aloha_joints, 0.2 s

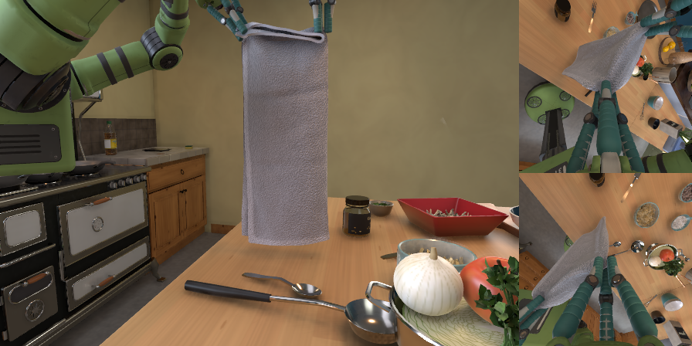R joints 137 30 -115 56 -58 108 -21, 522 -253 435, 9 2 -100, 71 -70 5, 8. L joints 109 -1 -55 86 85 -96 121, 418 -152 438, 36 -47 -80, 38 -71 59, 8. Torso joints 808. Camera 121 -745 271, 48 86 -15, 87 -49 0
[1.901, -0.021, -0.960, 1.509, 1.477, -1.681, 2.105, 0.08, 2.393, 0.520, -2.001, 0.985, -1.007, 1.882, -0.368, 0.08, 0.808]

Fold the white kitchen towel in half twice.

[1.871, 0.021, -1.003, 1.520, 1.481, -1.705, 2.065, 0.04, 2.332, 0.484, -1.998, 0.994, -1.011, 1.815, -0.334, 0.04, 0.808]
